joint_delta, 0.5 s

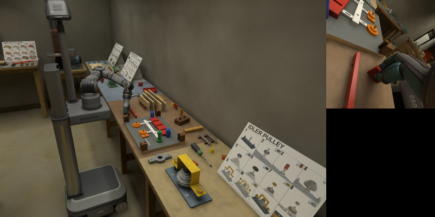R joints -71 82 -83 135 54 65 73, 291 -117 30, 0 0 -100, -58 -82 0, 6, tips 13 31 104, 17 51 105, 3 49 106. Torso joints 582. Base. Camera -92 -1558 765, 39 82 -42, 91 -42 2

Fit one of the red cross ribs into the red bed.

R493487447501460526487494t500507498i500496498m501497499 B500500500
